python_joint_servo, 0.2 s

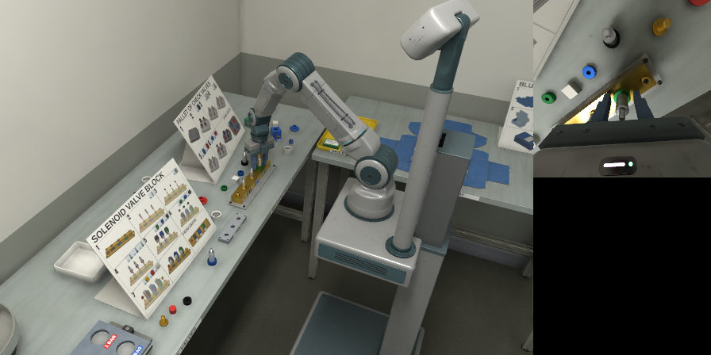R joints 3 46 -21 104 26 35 -8, 544 -167 53, 0 0 -100, -52 -85 0, 40. Torso joints 612. Base. Camera -125 1231 1148, 33 -73 -60, -91 -42 1
arm.servo_j([0.059, 0.801, -0.363, 1.807, 0.454, 0.613, -0.146])
arm.gripper.move(0.040)
torso.move(0.612)
base.move(0.000, 0.000, 0.000)

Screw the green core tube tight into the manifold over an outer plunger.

arm.servo_j([0.148, 0.777, -0.243, 1.807, 0.307, 0.590, -0.580])
torso.move(0.610)
